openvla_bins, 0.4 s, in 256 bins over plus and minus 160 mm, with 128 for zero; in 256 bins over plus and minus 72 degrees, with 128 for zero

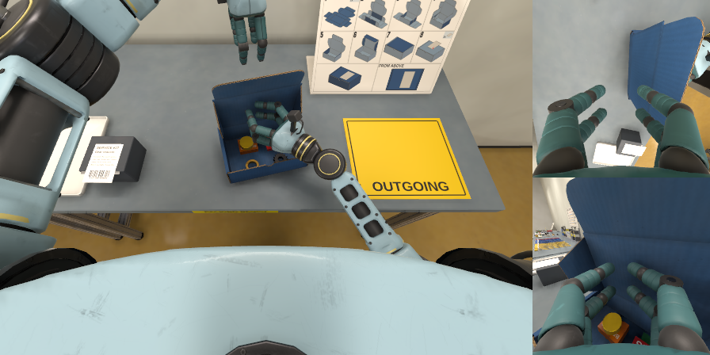R -26 -155 556, -76 -58 30, 65 -69 31, 16, tips 18 -16 131, 19 16 131, -19 16 131, -19 -16 131. L -37 -278 476, 0 40 91, 25 89 -39, 41, tips 19 29 131, 19 -29 131, -19 -29 131, -19 29 131. Base. Head 0 66. Camera 1419, 0 -40 -91

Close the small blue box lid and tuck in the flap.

125 120 132 128 128 128 35 128 128 128 128 128 128 128 128 128 128 128 128 128 128 128 128 128 128 94 128 128 128 128 128 128 128 128 128 128 128 128 128 128 128 128 128
